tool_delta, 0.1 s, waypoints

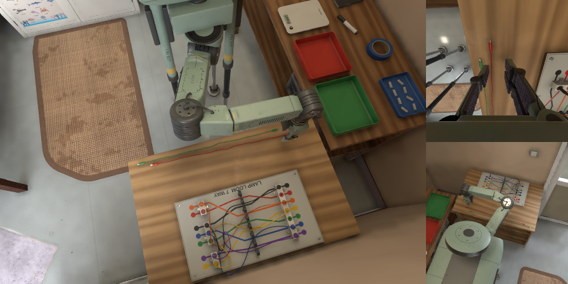R 283 950 356, 0 100 0, 22 0 -97, 32. Base. Camera 1038, 0 95 32, 100 0 0

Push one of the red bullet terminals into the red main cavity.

R517485522500500500500 B499500500
